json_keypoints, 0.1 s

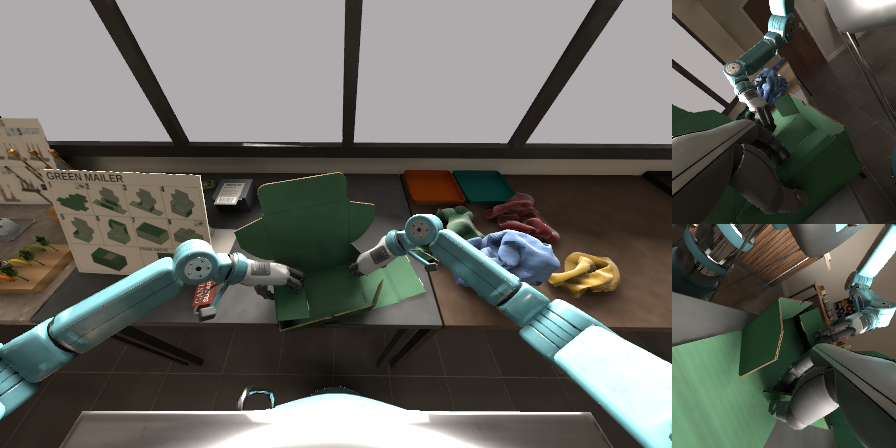R 445 -76 885, 34 17 -93, -45 89 0, 6, tips 15 33 123, 21 53 125, 5 56 123. L 360 129 919, 4 -14 -99, -26 96 -14, 48, tips 15 -15 125, 21 -77 125, 4 -78 125. Base. Head 0 49. Camera 118 0 1453, 66 0 -75, 0 -100 0
{"right": {"points": [404.5, -96.3, 996.3, 450.9, -87.4, 885.3, 439.2, -64.3, 885.3], "thumb": [14.5, 33.4, 123.4], "index": [21.2, 53.2, 124.7], "middle": [4.5, 55.6, 123.5]}, "left": {"points": [354.8, 145.0, 1037.4, 350.8, 161.0, 913.8, 368.3, 96.3, 923.4], "thumb": [15.0, -15.0, 124.9], "index": [21.0, -77.3, 125.2], "middle": [4.3, -78.0, 125.0]}, "base": [0.0, 0.0, 0.000], "head": [0.002, 0.850]}

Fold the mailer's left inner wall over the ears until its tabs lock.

{"right": {"points": [404.8, -95.8, 996.2, 458.0, -100.1, 885.2, 432.7, -50.4, 885.2], "thumb": [15.5, 15.4, 123.4], "index": [21.2, 71.1, 124.7], "middle": [4.5, 70.6, 124.5]}, "left": {"points": [355.2, 145.3, 1034.1, 350.6, 161.2, 910.8, 367.6, 98.4, 919.5], "thumb": [14.9, -15.5, 124.8], "index": [21.0, -77.4, 124.9], "middle": [4.3, -75.3, 124.7]}, "base": [-0.1, 0.0, 0.000], "head": [0.004, 0.849]}
